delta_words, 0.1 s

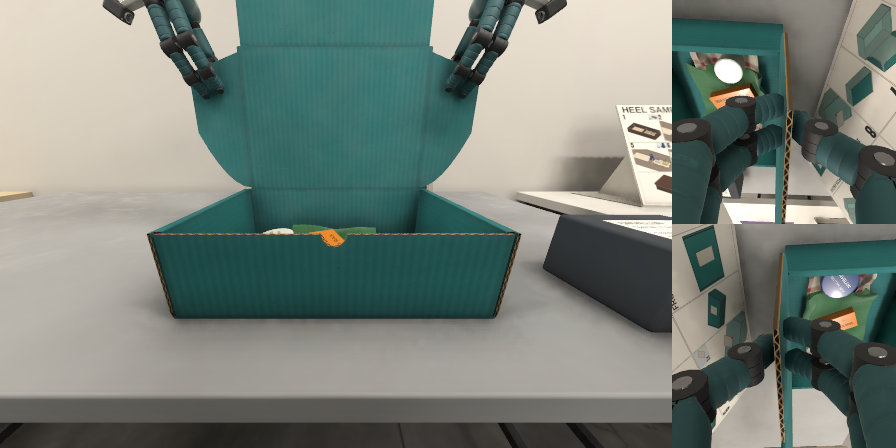R 178 -88 376, -34 94 0, 0 1 -100, 0, tips 0 -10 145, 12 7 147, -12 7 146. L -183 -86 376, 33 94 0, 0 0 100, 0, tips 0 9 145, 12 -7 146, -12 -6 147. Base. Head 0 19. Camera 151, 0 33 95, 100 0 0

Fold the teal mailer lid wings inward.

R near 1 cw 1t500516492i500486494m500490495 L near 1 ccw 1t500486493i500510495m500512495 E501500
